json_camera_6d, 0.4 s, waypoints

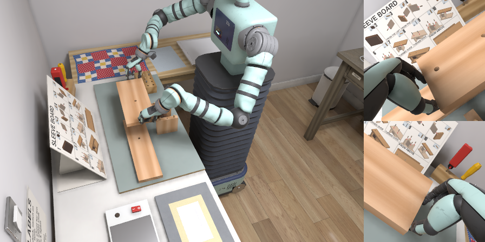R -241 -211 1427, 3 86 51, -95 18 -25, 23, tips 12 15 105, 13 64 106, 5 36 62. L -146 1 1221, -13 52 85, 95 -19 26, 23, tips 12 -15 105, 13 -65 105, 5 -36 62. Base. Camera 1867, 5 -71 -70
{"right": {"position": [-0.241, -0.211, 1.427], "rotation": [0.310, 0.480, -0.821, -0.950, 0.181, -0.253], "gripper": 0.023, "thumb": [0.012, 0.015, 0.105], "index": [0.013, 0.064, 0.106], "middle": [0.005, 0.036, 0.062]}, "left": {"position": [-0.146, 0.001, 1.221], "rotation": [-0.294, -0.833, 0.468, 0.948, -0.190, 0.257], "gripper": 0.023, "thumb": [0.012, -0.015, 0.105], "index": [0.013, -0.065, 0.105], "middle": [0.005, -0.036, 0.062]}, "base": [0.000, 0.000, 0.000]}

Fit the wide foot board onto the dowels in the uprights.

{"right": {"position": [-0.166, -0.218, 1.440], "rotation": [0.318, 0.462, -0.828, -0.948, 0.181, -0.264], "gripper": 0.008, "thumb": [0.025, 0.017, 0.103], "index": [0.016, 0.061, 0.105], "middle": [0.005, 0.036, 0.062]}, "left": {"position": [-0.077, -0.017, 1.246], "rotation": [-0.285, -0.843, 0.457, 0.948, -0.177, 0.266], "gripper": 0.009, "thumb": [0.026, -0.019, 0.103], "index": [0.015, -0.060, 0.105], "middle": [0.005, -0.036, 0.062]}, "base": [0.000, 0.000, 0.000]}
